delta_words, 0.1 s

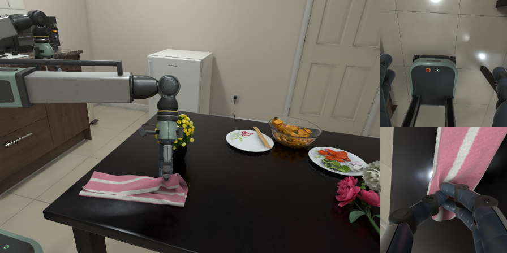R -52 406 569, 1 90 -44, -14 44 89, 0, tips 0 -4 146, 12 5 148, -12 5 147. L -638 278 1116, 0 100 0, 96 0 -28, 126, tips 0 75 145, 12 -74 147, -12 -74 147. Camera 469, 2 41 91, 100 -4 0

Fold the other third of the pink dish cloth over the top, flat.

R right 2 down 9 near 9 tipnear 5t500512495i500490495m500491496 L right 0
